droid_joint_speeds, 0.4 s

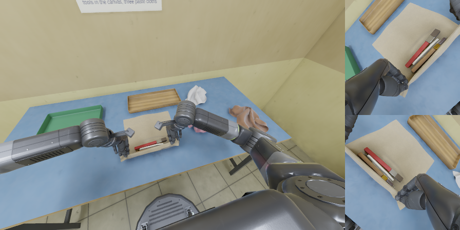R joints 43 36 -52 120 48 -98 52, 365 -112 73, -38 0 -93, 91 21 -37, 0, tips 15 50 123, 25 45 124, 4 54 127, -12 47 122, -28 48 109. L joints 80 45 -96 120 62 -72 69, 366 118 71, -37 0 -93, -91 21 36, 0, tips 15 -41 125, 21 -52 126, 2 -48 126, -12 -47 122, -28 -49 109. Torso joints 311. Base. Camera 82 -22 601, 64 -19 -74, -27 -96 1

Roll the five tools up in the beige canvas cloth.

[0.16, -0.16, 0.05, -0.49, 0.33, -0.12, -0.20, 1.00, 0.000, 0.000, 0.000, 0.000, 0.000, 0.000, 0.000, 0.000, 0.000, 0.000, 0.000, 0.000, 0.000, 0.000, 0.000, 0.03, -0.15, 0.08, -0.48, 0.54, -0.06, -0.42, 1.00, 0.000, 0.000, 0.000, 0.000, 0.000, 0.000, 0.000, 0.000, 0.000, 0.000, 0.000, 0.000, 0.000, 0.000, 0.000, 0.000, 0.000, 0.000, 0.000]
